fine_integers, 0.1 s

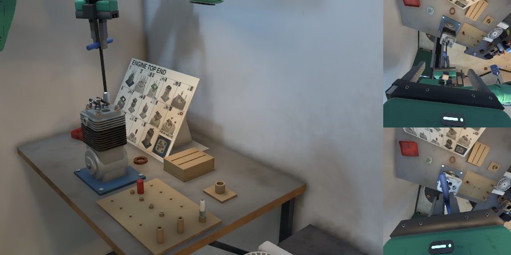R 429 -76 395, 1 0 -100, 28 -96 1, 13. L 603 -61 559, -55 -7 -83, -1 -100 9, 110. Base. Camera -347 -987 610, 74 56 -38, 60 -80 -1
42911,-7597,39504,31054,4360,145,1282,60337,-6072,55865,29297,-554,-8806,11000,0,0,0

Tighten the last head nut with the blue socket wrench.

43082,-7560,39618,31300,-1781,108,0,60329,-6061,55876,29298,-554,-8803,11000,4,7,1
